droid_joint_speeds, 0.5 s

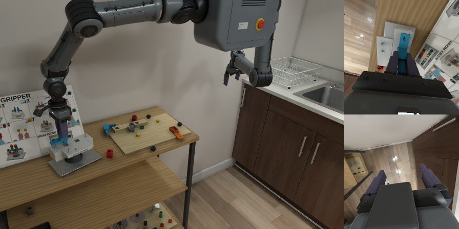R joints -14 -4 24 113 18 -80 -42, 350 -446 164, 24 -21 -95, -3 -98 21, 94. L joints 46 88 -94 78 -43 7 5, 256 670 157, 0 0 -100, 98 19 0, 23. Torso joints 776. Base. Camera -788 855 775, 72 -52 -47, -57 -82 4

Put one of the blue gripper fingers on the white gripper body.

[0.00, 0.00, 0.00, 0.00, 0.00, 0.00, 0.00, 0.00, -0.03, -0.03, -0.02, -0.02, 0.04, 0.00, 0.01, 1.00, 0.000, 0.000, 0.000, 0.000]
